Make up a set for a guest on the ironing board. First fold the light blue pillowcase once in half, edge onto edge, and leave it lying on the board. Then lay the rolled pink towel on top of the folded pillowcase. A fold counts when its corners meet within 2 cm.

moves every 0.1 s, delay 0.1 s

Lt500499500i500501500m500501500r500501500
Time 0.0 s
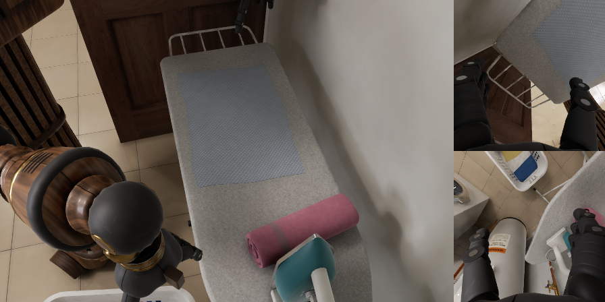C554 R473653296500600500553500585126t500425645i523574647m500574647r477574647e405624338 L517671495500600500447500415126t500576645i523426647m500426647r477426647e450608548

L499501499500499500500t500497502i500502501m500502501r500502501
L499503498500497500500t500493502i500504501m500504501r500504501
L498506496500493500500t500498501i500501501m500501501r500501501
L497509494500489500500t500489503i500506502m500506502r500506502
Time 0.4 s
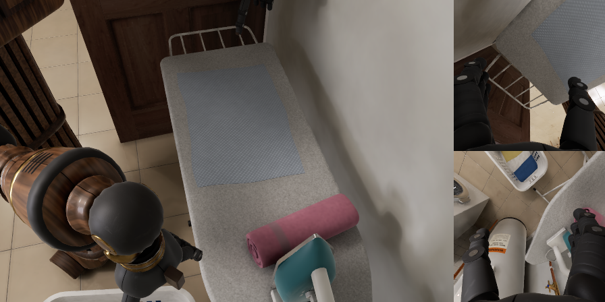C554 R473653295500600500553500585126t500425645i523574647m500574647r477574647e405624338 L517672494500600500452500412125t500571647i523429647m500429647r477429647e450611547

L496512492500487500500t500500498i500502499m500502499r500502499
R499499500 L495514490501485500500t500498498i500503499m500503499r500503499
L495515490501484500500t500497498i500502499m500502499r500502499
L495515490500484500500t500494502i500502501m500502501r500502501
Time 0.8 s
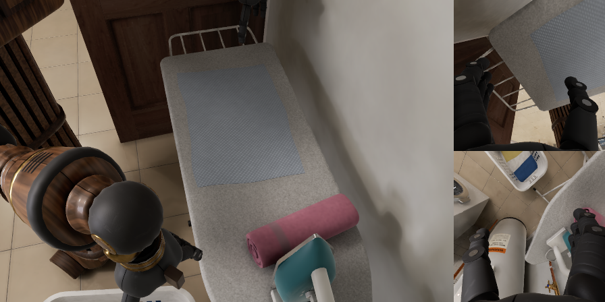C554 R473653296500600500553500585126t500425645i523574647m500574647r477574647e405624338 L515678491500600501470500405118t500568646i523432647m500432647r477432647e448618544

L495515490500484499500t500499499i500502499m500502499r500502499
L495515490500484499500t500498499i500510499m500510499r500510499
L495515490501484500500t500493498
L495515490501484500500t500492499i500510500m500510500r500510500
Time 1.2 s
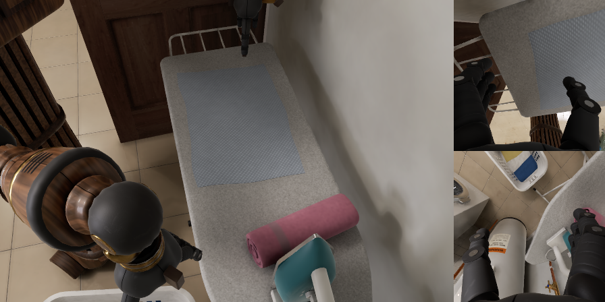C554 R473653296500600500553500585126t500425645i523574647m500574647r477574647e404624338 L513685486500600501497501400105t500564646i523441647m500441647r477441647e445630537

L495515490500485500500t500492500i500505500m500505500r500505500
L495513491500487500500t500493500i500505500m500505500r500505500
L496510493500490500500t500494500i500504500m500504500r500504500
L498506496500493500500t500499500i500502500m500502500r500502500
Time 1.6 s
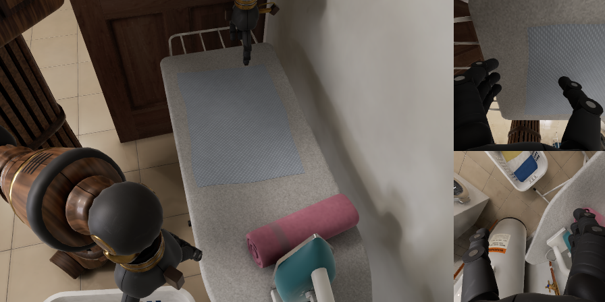C554 R473653295500600500553500585126t500425645i523574647m500574647r477574647e404624338 L511691482500600501516501401092t500556645i523446647m500446647r477446647e443636533

L499503498500496500500t500493500i500506500m500506500r500506500
Lt500500499i500502500m500502500r500502500
Lt500497500i500502500m500502500r500502500
Lt500487500i500507500m500507500r500507500
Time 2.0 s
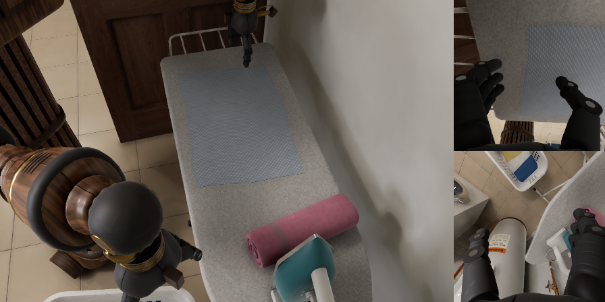C554 R473653295500600500553500585126t500425645i523574647m500574647r477574647e404624338 L511692481499600501521501402084t500552645i523450647m500450647r477450647e442638531

Lt500501500i500501500m500501500r500501500
L500501500t500500499i500501500m500501500r500501500
L499503500i500499500m500499500r500499500
L499507500t500501500i500501500m500501500r500501500
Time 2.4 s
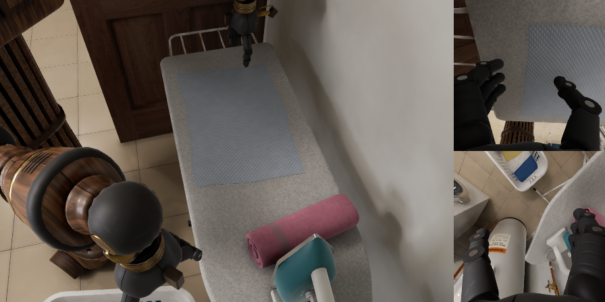C554 R473653295500600500553500585126t500425645i523574647m500574647r477574647e405624338 L511692481499600501521501402080t500550645i523453647m500453647r477453647e442638531

L499511501t500495500i500504500m500504500r500504500
L499514501t500498500i500500499m500500499r500500499
L498515500t500495500i500502500m500502500r500502500
L498515500i500504500m500504500r500504500
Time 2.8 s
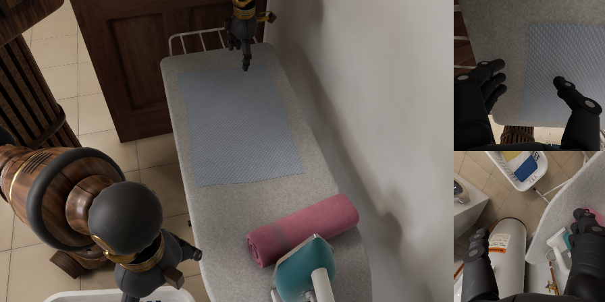C554 R473653295500600500553500585126t500425645i523574647m500574647r477574647e405624338 L511698482499600501521501402076t500548645i523454646m500454646r477454646e440641529

L499515501t500496500i500505500m500505500r500505500
L499514500t500497500i500505500m500505500r500505500
L499511500t500496500i500505500m500505500r500505500
L499509500t500495500i500505500m500505500r500505500
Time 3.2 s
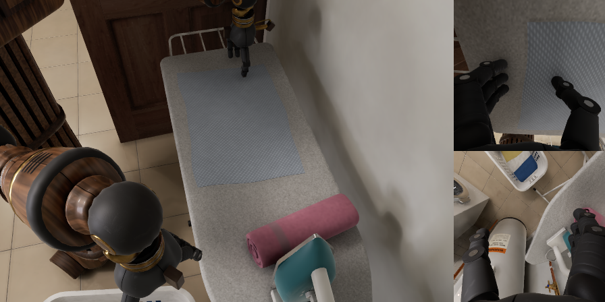C554 R473653295500600500553500585126t500425645i523574647m500574647r477574647e404624338 L510705482499600501521501402067t500544645i523460646m500460646r477460646e438644526

L500508500t500495500i500505500m500505500r500505500
L500506501t500495500i500503500m500503500r500503500
L500503500t500499500i500501500m500501500r500501500
Lt500495500i500502500m500502500r500502500
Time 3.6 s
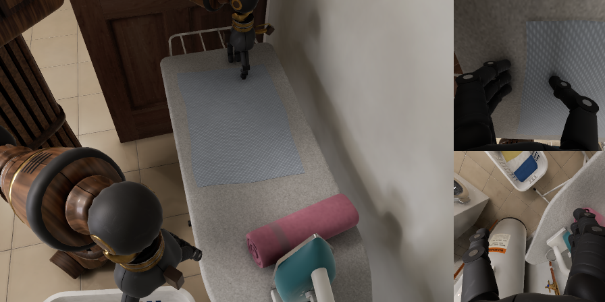C554 R473653295500600500553500585126t500425645i523574647m500574647r477574647e405624338 L510707481500600501521501402060t500541645i523464646m500464646r477464646e437645525

L500502501t500497500i500501500m500501500r500501500
Lt500496500i500502500m500502500r500502500
Lt500491499i500504500m500504500r500504500
Lt500488498i500506499m500506499r500506499
L499502503502500500500t500488498i500506499m500506499r500506499
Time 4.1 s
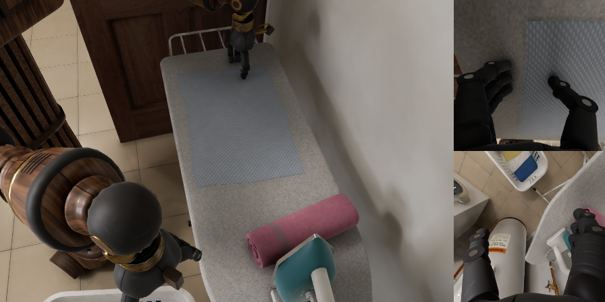C554 R473653295500600500553500585126t500425645i523574647m500574647r477574647e404624338 L510707481500600501521501402055t500538645i523466646m500466646r477466646e437645525

L498501505503500501500t500501500i500497500m500497500r500497500
L497499511504500501500t500505502i500495501m500495501
L496499517505500501500t500507502i500495501m500495501r500495501
R500499501 L494499523504500501500
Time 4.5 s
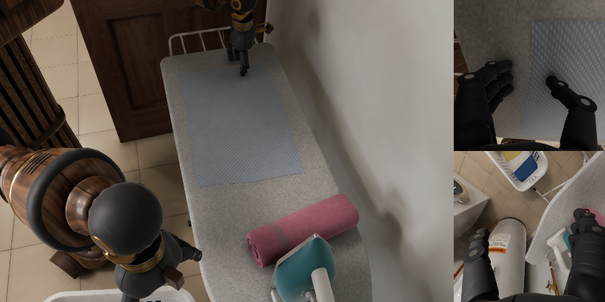C554 R473653295500600500553500585126t500425645i523574647m500574647r477574647e404624338 L510707484499600505520505402055t500538645i523465646m500465646r477466646e437645526

L493500527
L493501529502500501500
L493502530t500497500
L493502530t500495500
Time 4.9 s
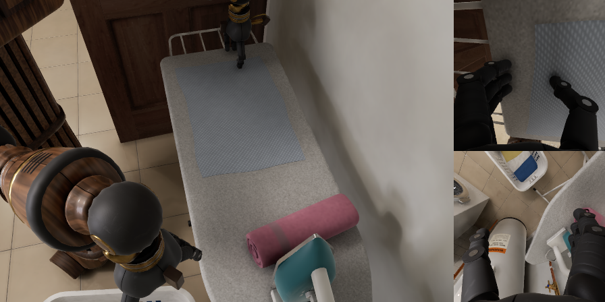C554 R473653296500600500553500585126t500425645i523574647m500574647r477574647e405624338 L507706495499600507520507402060t500542645i523464647m500465647r477464647e436638535

L493502529t500494500
L493502528t500493500
L494502526t500492500
L495502522t500492500
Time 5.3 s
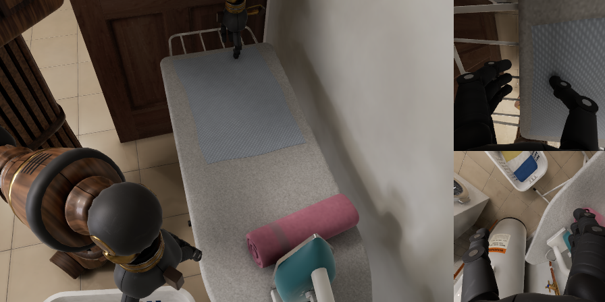C554 R473653295500600500553500585126t500425645i523574647m500574647r477574647e405624338 L505706506499600507520507402059t500541645i523464647m500465647r477464647e436626546

L496501516t500492500
L497501510t500492499
hold
hold
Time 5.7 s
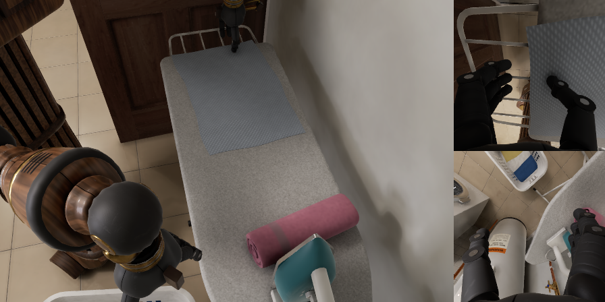C554 R473653295500600500553500585126t500425645i523574647m500574647r477574647e405624338 L503706512498600508520508402053t500536645i523464647m500465647r477464647e437618551

hold
L500498502499495500500
L504495502498491499500t500498500
L521495504498494499500t500502500
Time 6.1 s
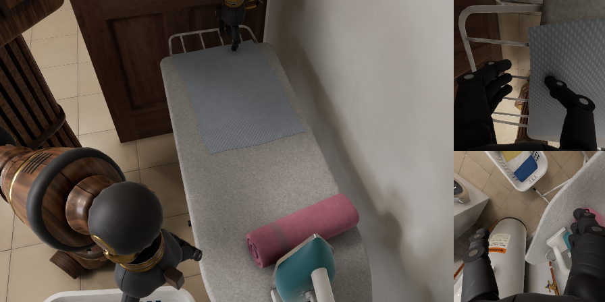C554 R473653295500600500553500585126t500425645i523574647m500574647r477574647e405624338 L504706512498600507525507403051t500533645i523464647m500465647r477464647e437617551

L534498506t500504500
L527503504
L513507501499500500500t500500501i500503500m500503500r500504500
L503507500493500498500t500496500i500502500m500502500r500502500
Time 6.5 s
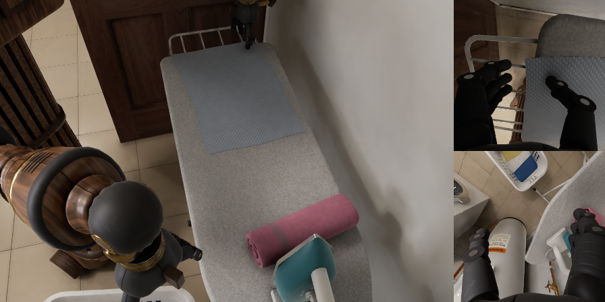C554 R473653296500600500553500585126t500425645i523574647m500574647r477574647e405624338 L515706514498600505528505404053t500536644i523464647m500465647r477464647e440623546

L500506500486500495500t500499501i500503500m500503500r500503500
L499506501485499495500t500497500i500502500m500502500r500502500
L499505502488500496500t500502501
L500505501489500496500r500501500
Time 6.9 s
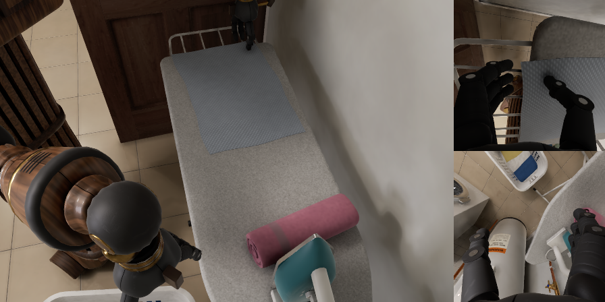C554 R473652296500600500553500585126t500425645i523574647m500574647r477574647e405624338 L515708513504599484528484405047t500532645i523467647m500467647r477468647e439616550

L500505501489500497500t500500501
L499504500490500497500t500501501i500502500m500502500r500501500
L500503499492500497500t500498500i500504500m500504500r500504500
L501502498t500497500i500502500m500502500r500502500
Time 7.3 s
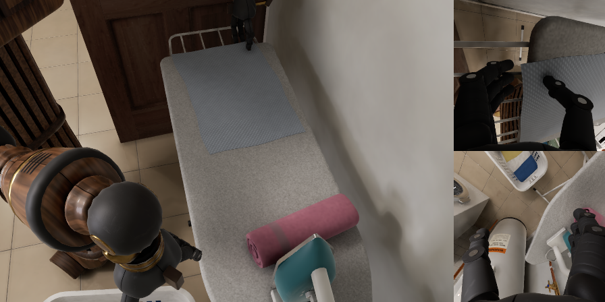C554 R473653295500600500553500585126t500425645i523574647m500574647r477574647e405624338 L515709513509595471527470409045t500531645i523468647m500468647r477468647e438613553

L501500496502500501500t500493498i500504499m500503499r500504499
L500498494509500503500t500490498i500505499m500505499r500505499
L501496494514500504500t500492498i500504499m500504499
L501496495515500505500t500492498i500504499m500504499r500505499
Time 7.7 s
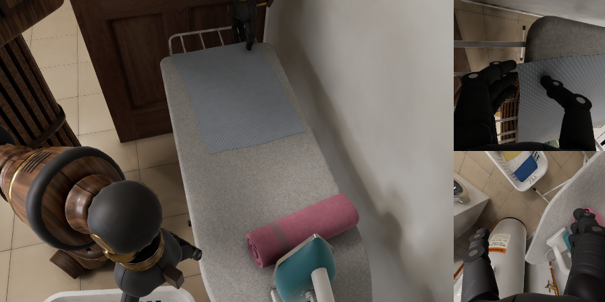C554 R473653296500600500553500585126t500425645i523574647m500574647r477574647e405624338 L516709512507597477528476407035t500526644i523473646m500473646r477473646e439615552

L500496496515500505500t500498502i500504501m500503501r500504501
L500497497515500505500t500499502
L501497497515500504500t500499502i500503501m500503501r500503501
L501499497513500503500t500497501i500505500m500504500r500505500
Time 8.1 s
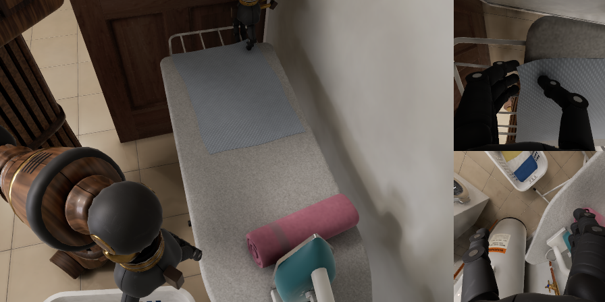C554 R473653296500600500553500585126t500425645i523574647m500574647r477574647e405624338 L516707510500600498529498404029t500522644i523476647m500476646r477477647e440624545

L501500496509500503500t500496500i500505500m500505500r500506500
L501501497506500502500t500496500i500505500m500505500r500505500
L501501498504500501500t500496500i500505500m500505500r500505500
L500501498503500501500t500497501i500505500m500505500r500506500
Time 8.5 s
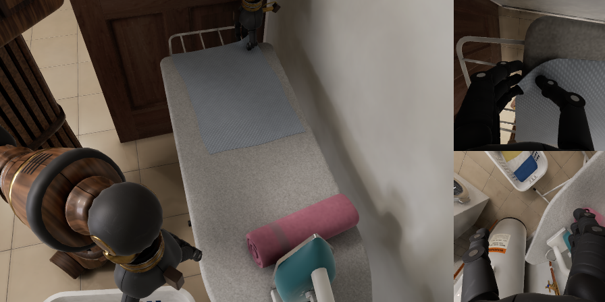C554 R473653295500600500553500585126t500425645i523574647m500574647r477574647e405624338 L516706509497599510528511405019t500518644i523482647m500481646r477482647e441632538

L500501499t500497501i500505500m500505500
L500501501497500499500t500496501i500505500m500505500r500506500
L499500503492500497500t500496500i500505500m500505500r500506500
L498499505494500498500t500495500i500505500m500505500r500506500
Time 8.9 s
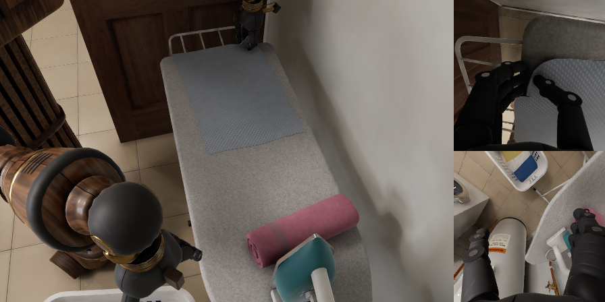C554 R473653295500600500553500585126t500425645i523574647m500574647r477574647e405624338 L517706508498600508528508404011t500515645i523487647m500487647r477488647e441633537

Lt500494500i500505500m500505500r500506500
L500500501i500506500m500505500r500507499
Lt500494500i500506500m500505500r500507499
L500499500t500493499i500506500m500505500r500508499
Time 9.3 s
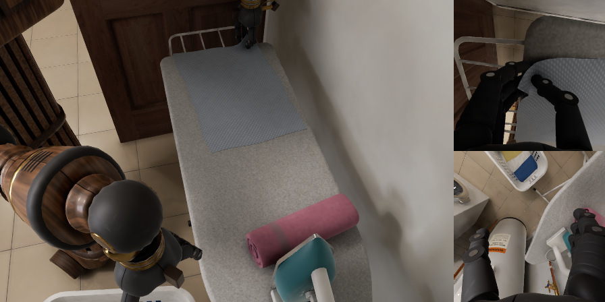C554 R473652296500600500553500585126t500425645i523574647m500574647r477574647e405624338 L516706509499600504528504404002t500512646i523492647m500492647r477492648e441629541

Lt500498499i500507499m500505500
Lm500507499
Lt500496498i500503499m500503499r500502499
L500497499501499500500t500491497i500503498m500503498r500503498
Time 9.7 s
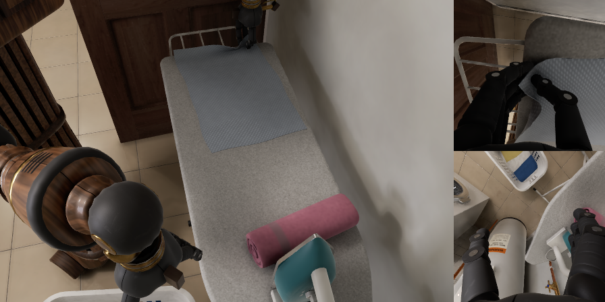C554 R473653296500600500553500585126t500425645i523574647m500574647r477574647e405624338 L516706509499600504528505404000t500512646i523497647m500494648r477498647e441629541

L501493496503498501500t500487495i500504497m500505497r500505497
L503489492506498502500t500487495
L504486487508497503500
L507484481509498503500t500491496i500502499
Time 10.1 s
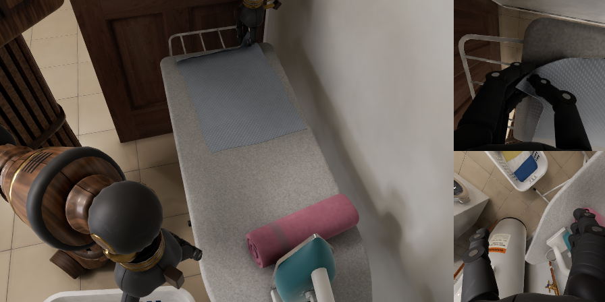C554 R473653296500600500553500585126t500425645i523574647m500574647r477574647e405624338 L517703507496599511531511406000t500509646i523499645m500493647r477500646e442631538

L508485476509499503500
L509487473506499502500m500507498r500501500
L510489471504499501500i500501500
L510491472
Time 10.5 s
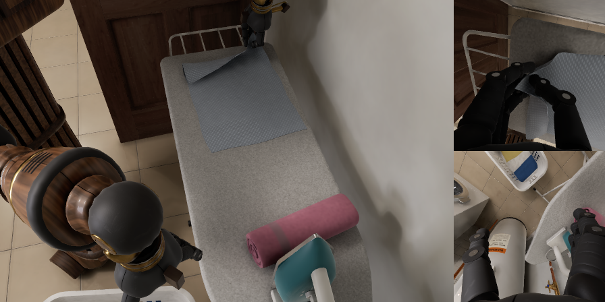C554 R473653295500600500553500585126t500425645i523574647m500574647r477574647e405624338 L521696496493598521532522408000t500508645i523500645m500492648r477501645e447640523

L509494474500500500500
L507496481
L504497488
L502498494499500499500
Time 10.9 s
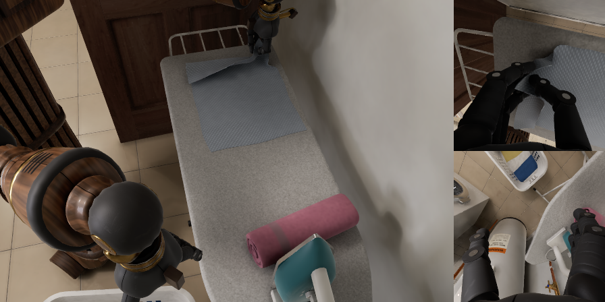C554 R473653295500600500553500585126t500425645i523574647m500574647r477574647e405624338 L525694486492597522532523408000t500508645i523500645m500492648r477501646e452645509

hold
hold
hold
hold
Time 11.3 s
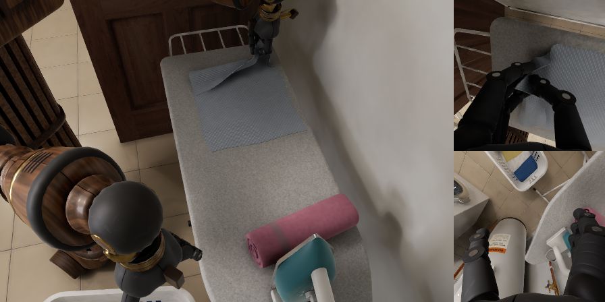C554 R473653296500600500553500585126t500425645i523574647m500574647r477574647e405624338 L525694485493598521533522408000t500508645i523500645m500492648r477502646e452645509

hold
L501499495
L504499488499500500500
L507499479498500500500
L510499471498500499500
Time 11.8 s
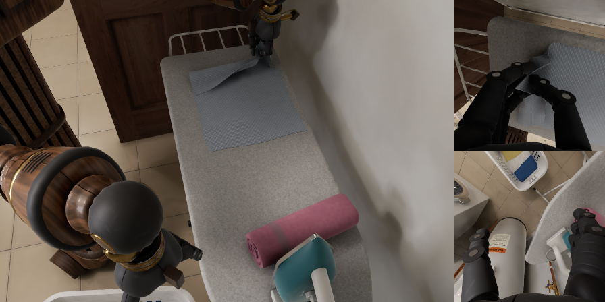C554 R473653296500600500553500585126t500425645i523574647m500574647r477574647e405624338 L526694482493598520533521408000t500508645i523500645m500492648r477502645e453646504

L513498465497500499500
L514498462497500499500
L514500461498500498500
L513501461498500499500
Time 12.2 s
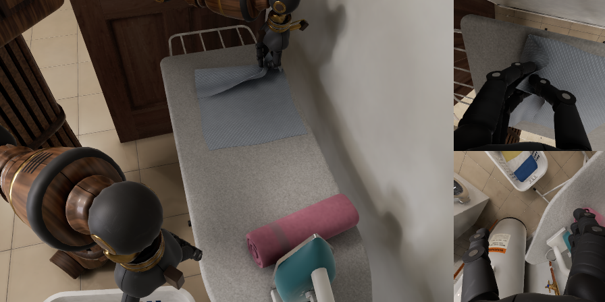C554 R473653295500600500553500585126t500425645i523574647m500574647r477574647e405624338 L531693468494599516533517407000t500508645i523500645m500492648r477502645e456647493

L513502461
L514503461
L513504464
L512504468
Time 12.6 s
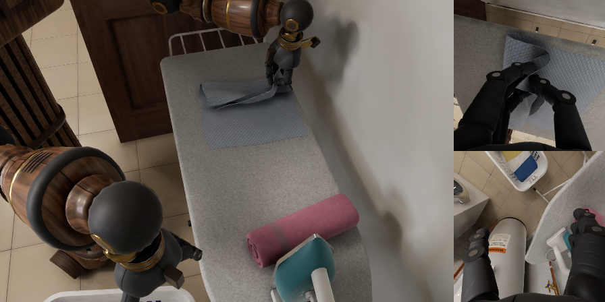C554 R473653296500600500553500585126t500425645i523574647m500574647r477574647e405624338 L537695451494599514533516407000t500508645i523500645m500492648r477502645e461644476

L508503477
L505501485
L502500493
hold
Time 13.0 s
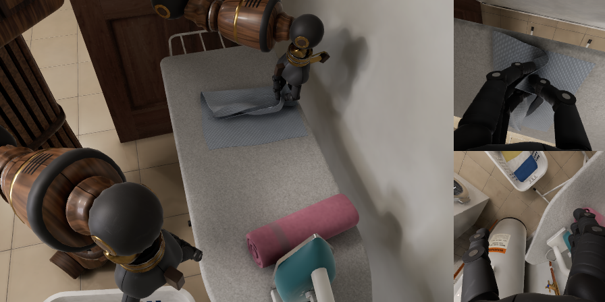C554 R473653295500600500553500585126t500425645i523574647m500574647r477574647e405624338 L541696440494599515533516407000t500508645i523500645m500492648r477502645e465639465

hold
hold
hold
hold
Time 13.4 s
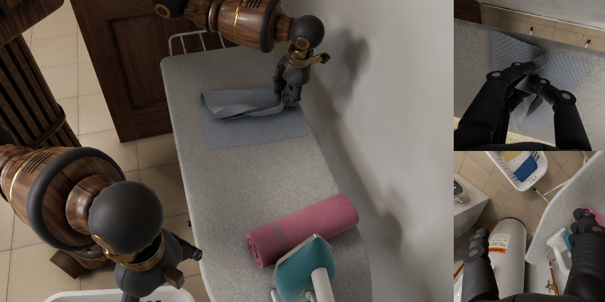C554 R473653296500600500553500585126t500425645i523574647m500574647r477574647e405624338 L541696440495599514533515407000t500508645i523500645m500492648r477502645e465639465

hold
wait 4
L497495499499502499500
L493490499497504499500
L487482498495505498500
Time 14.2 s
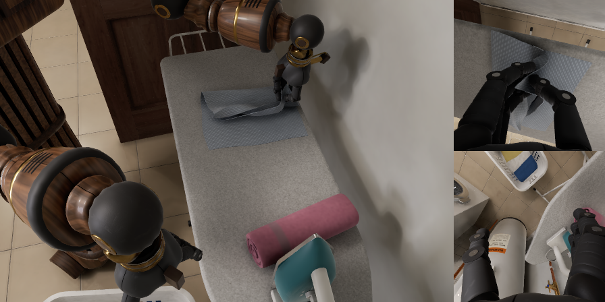C554 R473653295500600500553500585126t500425645i523574647m500574647r477574647e405624338 L541695439495599514532515406000t500508645i523500645m500492648r477502645e465640465

L481476497493506497500
L476472495491507497500
L474470494490506497500
L473470494490503497500m500507497
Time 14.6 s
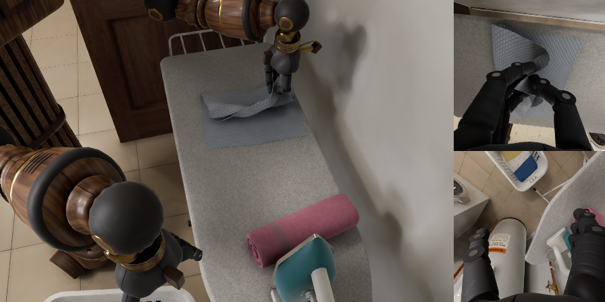C554 R473653296500600500553500585126t500425645i523574647m500574647r477574647e405624338 L532684437501600502523502403000t500508645i523500645m500492648r477502645e456648475

L471471494489501497500
L471472494489500496500
L471472494489500497500
L473474494490500498500
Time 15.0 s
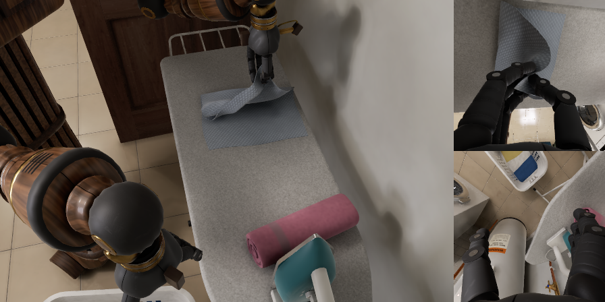C554 R473653296500600500553500585126t500425645i523574647m500574647r477574647e405624338 L519671434508599486520485403000t500508645i523500645m500491648r477502645e450652486

L476477495491500498500
L482483496494500499500
L489489497496500500500
L495495498498500501500
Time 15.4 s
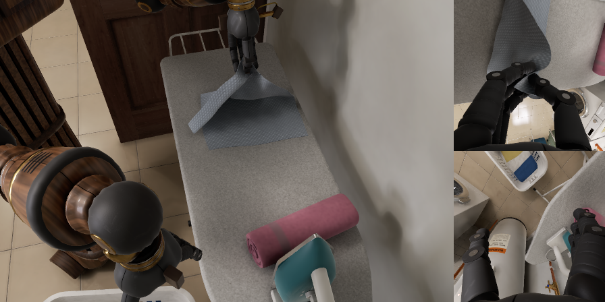C554 R473653296500600500553500585126t500425645i523574647m500574647r477574647e405624338 L510662432511596475519473406000t500508645i523500645m500491648r477502646e448653493

hold
hold
hold
L504503500501500500500
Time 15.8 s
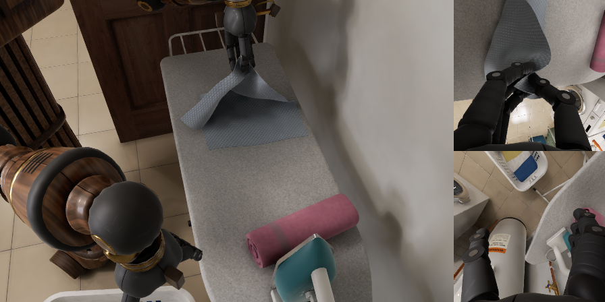C554 R473653296500600500553500585126t500425645i523574647m500574647r477574647e405624338 L509662432510596474520473406000t500508645i523500645m500491648r477502646e448652493

L508507500502500501500
L515512500503500502500
L521518500505500502500
L526522498507500503500
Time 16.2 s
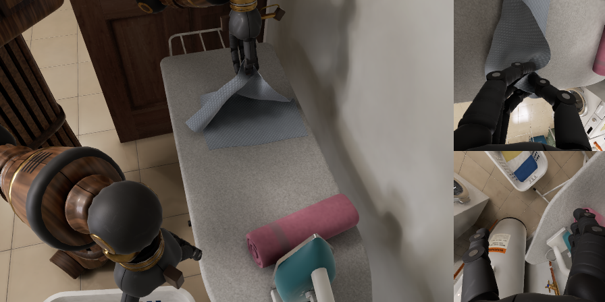C554 R473653296500600500553500585126t500425645i523574647m500574647r477574647e405624338 L513665432508597477520476405000t500508645i523500645m500491648r477502646e450652490

L528524496509500504500
L528524494509500503500
L527524492509500502500
L527523491508500501500
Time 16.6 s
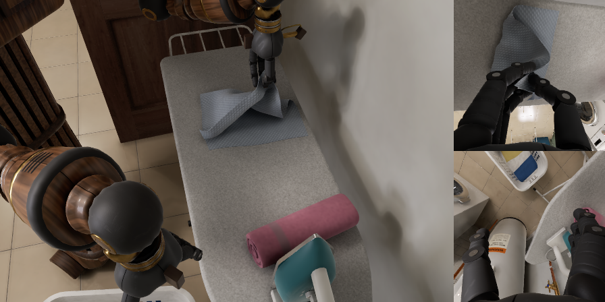C554 R473653295500600500553500585126t500425645i523574647m500574647r477574647e405624338 L526677430502599490521490403000t500508645i523500645m500491648r477502646e456648473

L527523490507500501500
L525523492506500501500
L524521494505500500500
L521519495504500500500
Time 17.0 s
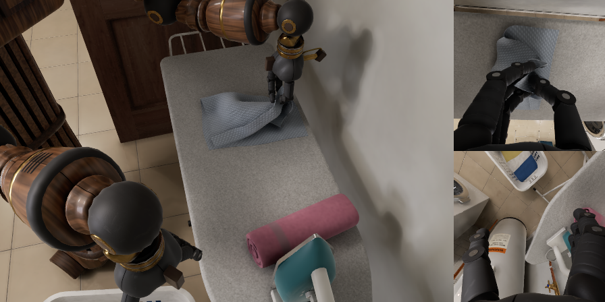C554 R473653295500600500553500585126t500425645i523574647m500574647r477574647e404624338 L538687426499600500521501402000t500508645i523500645m500491648r477502645e463640462

L517516497503500500500
L512511498502500499500
L507506499
L503502500
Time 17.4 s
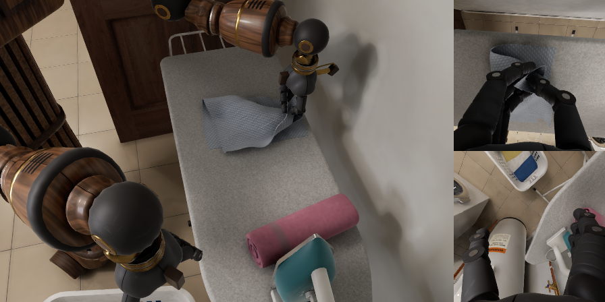C554 R473653295500600500553500585126t500425645i523574647m500574647r477574647e405624338 L544693425498600505521505402000t500508645i523500645m500491648r477502645e467635458

hold
hold
L500500500
hold
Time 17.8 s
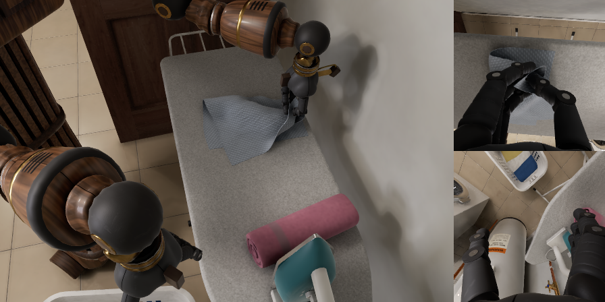C554 R473653296500600500553500585126t500425645i523574647m500574647r477574647e405624338 L545694425499600505521505402000t500508645i523500645m500491648r477502645e467634458

hold
R501505507504505497500t500501500 L498494500499500500500
R503510513508510495500t500506502i500497501m500497501r500497501 L495489499497500500500
R503512515509512495500t500503500i500497500m500497500r500497500 L492483499495500499500
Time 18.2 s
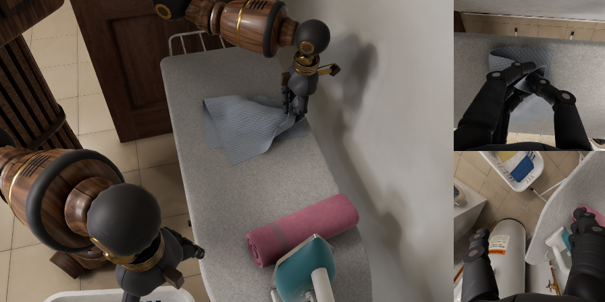C554 R474654298503600504557495582126t500425645i523574647m500574647r477574647e404625338 L545693425499600503521503402000t500508645i523500645m500491648r477502645e467635458

R503511515510512495500t500506502i500497501m500497501r500497501 L490478498493500498500
R502510516510512495500t500514504i500493502m500493502r500493502 L487472498492500498500
R502509516510512496500t500502499i500497499m500497499r500497499 L486469498491500498500
R502508516511512497500t500500498 L485466497490500498500
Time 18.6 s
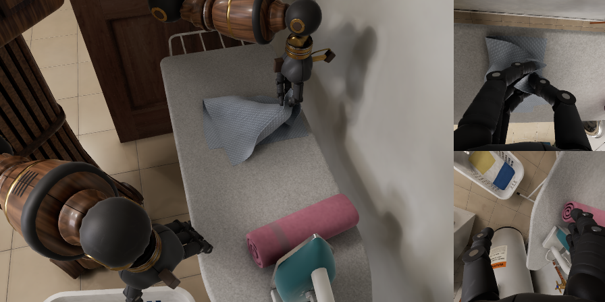C554 R476659305512598517570479568117t500434648i523568648m500568648r477568648e400629338 L540682424502600493521492402000t500508645i523500645m500491648r477502645e463640464

R501507516512511497500t500497497i500499498m500499498r500499498 L484465497489500499500
R501506516512511497500t500499498i500497499m500497499r500497499 L484464497489500499500t500493497
R501505516512512498500t500502499i500495500m500495500r500495500 L484464496489500498500
R500503516512511499500t500503499i500495500m500495500r500495500 L483466493489500498500
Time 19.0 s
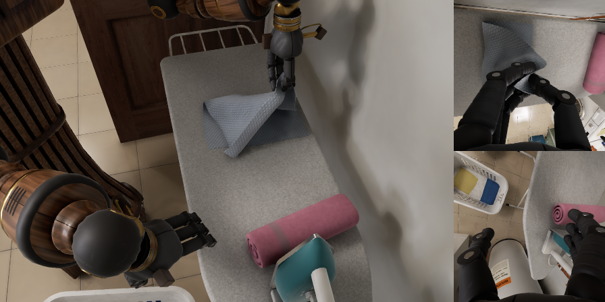C554 R477662312520593531579466550114t500433645i523565647m500565647r477565647e397634338 L533667422506597476520476405000t500507645i523500645m500491648r477502645e461644472

R499503516513511499500t500504500i500495500m500495500r500495500 L482468491489500499500
R499502516513511499500 L482469488490501499500
R498502516513511500500t500503500i500495500m500495500r500495500 L482470487491501498500
R498501516514510501500t500503500 L481472485491500498500
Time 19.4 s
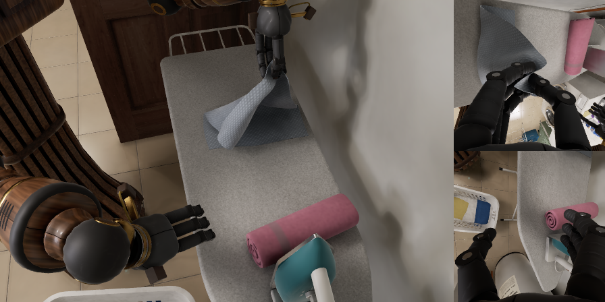C554 R477663320528585544586457528105t500436645i523559646m500559646r477559646e392638339 L525652417508592462519461410000t500507645i523500645m500491648r477502645e460645478

R498499516514510501500t500503500i500495500m500495500r500495500 L481472484491500499500
R497498516514510502500t500504500i500497500m500497500r500497500 L481472483491500499500
R496498515514509503500t500504500i500496500m500496500r500496500 L481472483491500498500
R496496515515509503500t500504500i500497500m500497500r500497500 L481473484491500498500
